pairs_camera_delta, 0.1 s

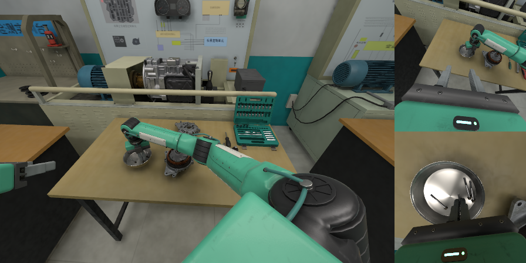R -300 144 828, 2 79 61, 92 -26 30, 4. L -384 84 363, -2 3 100, 100 -1 3, 44. Camera 653, 0 -79 -62

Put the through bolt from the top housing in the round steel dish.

R: position x=-5 y=-6 z=+0 rotation rx=-0.1 ry=+2.3 rz=+1.7 grip=+1 | L: position x=+0 y=+0 z=+0
